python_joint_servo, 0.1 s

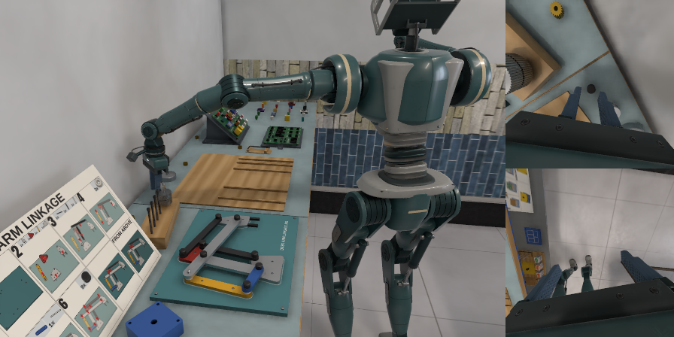R joints 89 43 -76 80 -93 103 -143, 538 -265 241, 0 0 -100, 0 -100 0, 110. L joints 56 93 -108 40 -50 59 -128, 132 807 41, -6 7 -100, 90 43 -2, 32. Torso joints 430. Base. Camera -1077 673 652, 90 -15 -42, -17 -99 -1
right.servo_j([1.545, 0.745, -1.322, 1.397, -1.631, 1.794, -2.499])
right.gripper.move(0.110)
left.servo_j([0.977, 1.630, -1.883, 0.694, -0.870, 1.035, -2.241])
left.gripper.move(0.032)
torso.move(0.430)
base.move(0.000, 0.000, 0.000)

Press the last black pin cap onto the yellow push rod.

left.servo_j([0.965, 1.615, -1.906, 0.678, -0.837, 1.017, -2.250])
